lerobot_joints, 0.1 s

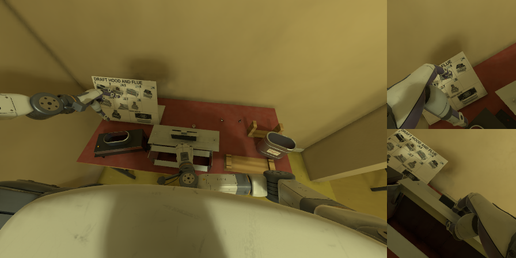R joints 29 13 -97 106 -39 -80 91, 372 111 148, 46 20 -87, 84 20 50, 0, tips 16 42 121, 20 55 124, 3 50 124, -12 47 120, -28 49 108. L joints -4 114 -34 118 131 8 -17, 469 430 331, 24 -19 -95, -97 4 -25, 96, tips 16 12 123, 24 -106 124, 7 -107 125, -10 -40 66, -21 -39 60. Torso joints 799. Base. Camera 119 9 777, 53 7 -85, 13 -99 0
{"right_j1.pos": 28.9, "right_j2.pos": 13.0, "right_j3.pos": -96.9, "right_j4.pos": 105.9, "right_j5.pos": -39.5, "right_j6.pos": -80.0, "right_j7.pos": 91.0, "right_grip.pos": 0, "right_thumb_x.pos": 16.2, "right_thumb_y.pos": 42.3, "right_thumb_z.pos": 121.3, "right_index_x.pos": 20.5, "right_index_y.pos": 55.1, "right_index_z.pos": 124.2, "right_middle_x.pos": 2.7, "right_middle_y.pos": 50.0, "right_middle_z.pos": 124.3, "right_ring_x.pos": -11.9, "right_ring_y.pos": 47.5, "right_ring_z.pos": 120.2, "right_little_x.pos": -27.9, "right_little_y.pos": 49.1, "right_little_z.pos": 107.6, "left_j1.pos": -3.8, "left_j2.pos": 114.2, "left_j3.pos": -34.3, "left_j4.pos": 118.0, "left_j5.pos": 130.8, "left_j6.pos": 7.7, "left_j7.pos": -17.0, "left_grip.pos": 100, "left_thumb_x.pos": 15.6, "left_thumb_y.pos": 12.0, "left_thumb_z.pos": 123.0, "left_index_x.pos": 23.8, "left_index_y.pos": -105.6, "left_index_z.pos": 124.3, "left_middle_x.pos": 6.5, "left_middle_y.pos": -106.6, "left_middle_z.pos": 125.4, "left_ring_x.pos": -10.0, "left_ring_y.pos": -39.8, "left_ring_z.pos": 65.9, "left_little_x.pos": -21.5, "left_little_y.pos": -38.9, "left_little_z.pos": 59.7, "t1.pos": 799.3, "forward.pos": 0.0, "left.pos": 0.0, "turn_left.pos": 0.0}

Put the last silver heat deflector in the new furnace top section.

{"right_j1.pos": 28.8, "right_j2.pos": 13.3, "right_j3.pos": -98.1, "right_j4.pos": 103.6, "right_j5.pos": -40.5, "right_j6.pos": -78.5, "right_j7.pos": 94.4, "right_grip.pos": 0, "right_thumb_x.pos": 12.9, "right_thumb_y.pos": 65.3, "right_thumb_z.pos": 110.3, "right_index_x.pos": 19.8, "right_index_y.pos": 36.0, "right_index_z.pos": 114.6, "right_middle_x.pos": 4.6, "right_middle_y.pos": 41.0, "right_middle_z.pos": 119.2, "right_ring_x.pos": -11.0, "right_ring_y.pos": 41.4, "right_ring_z.pos": 117.3, "right_little_x.pos": -26.2, "right_little_y.pos": 47.2, "right_little_z.pos": 106.8, "left_j1.pos": -3.8, "left_j2.pos": 114.3, "left_j3.pos": -34.3, "left_j4.pos": 118.0, "left_j5.pos": 130.8, "left_j6.pos": 7.7, "left_j7.pos": -17.0, "left_grip.pos": 100, "left_thumb_x.pos": 15.6, "left_thumb_y.pos": 12.0, "left_thumb_z.pos": 122.9, "left_index_x.pos": 23.2, "left_index_y.pos": -105.4, "left_index_z.pos": 124.2, "left_middle_x.pos": 6.5, "left_middle_y.pos": -106.8, "left_middle_z.pos": 125.4, "left_ring_x.pos": -9.9, "left_ring_y.pos": -39.7, "left_ring_z.pos": 65.9, "left_little_x.pos": -21.3, "left_little_y.pos": -38.9, "left_little_z.pos": 59.8, "t1.pos": 799.3, "forward.pos": 0.0, "left.pos": 0.0, "turn_left.pos": 0.0}
